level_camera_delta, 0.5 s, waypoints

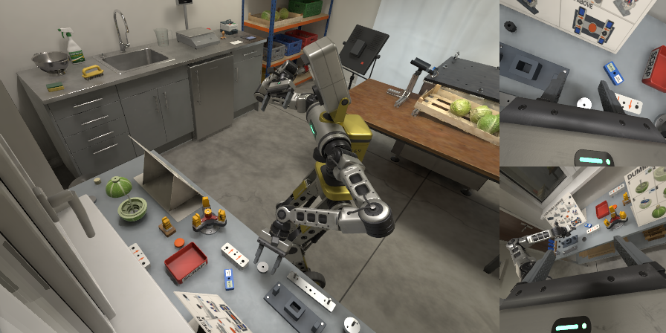R 126 557 1047, -34 50 -80, -70 43 57, 110. L 91 905 510, -32 82 -47, -82 0 57, 62. Base. Camera 1041, 3 65 76, 100 -4 0

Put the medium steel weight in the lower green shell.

R500500500 L504579562500462500500 B500500500
